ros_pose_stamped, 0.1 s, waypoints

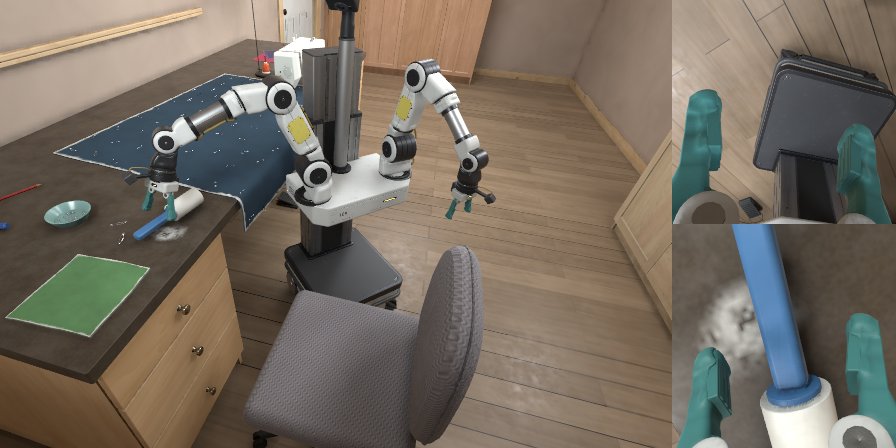R 82 -657 813, 19 -34 -92, -82 -58 4, 72. L 359 220 704, 0 0 -100, 0 -100 0, 72. Camera 993 -661 1410, -67 42 -62, 50 87 4
right_pose: {position: {x: 0.0820, y: -0.6573, z: 0.8130}, orientation: {x: 0.872, y: -0.448, z: 0.163, w: 0.109}}
right_gripper: {position: 0.0718}
left_pose: {position: {x: 0.3587, y: 0.2200, z: 0.7041}, orientation: {x: -1.000, y: 0.000, z: 0.001, w: 0.001}}
left_gripper: {position: 0.0720}

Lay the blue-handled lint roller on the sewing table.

right_pose: {position: {x: 0.0693, y: -0.6409, z: 0.8685}, orientation: {x: 0.868, y: -0.433, z: 0.180, w: 0.162}}
left_pose: {position: {x: 0.3591, y: 0.2203, z: 0.7036}, orientation: {x: -1.000, y: 0.000, z: 0.000, w: 0.000}}
